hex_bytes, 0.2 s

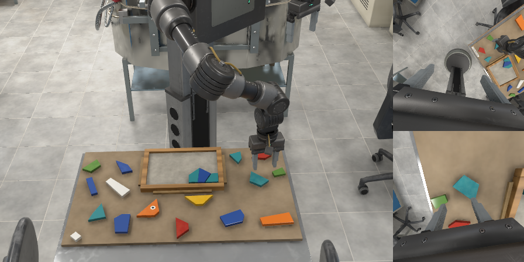R 208 1107 1240, 0 100 0, -98 0 -18, 58. L 337 735 1486, 0 100 0, -75 0 -66, 110. Base. Camera 1172, -1 61 79, 100 2 0

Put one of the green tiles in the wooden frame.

8276738387FF804787786800800800800800800000800800800
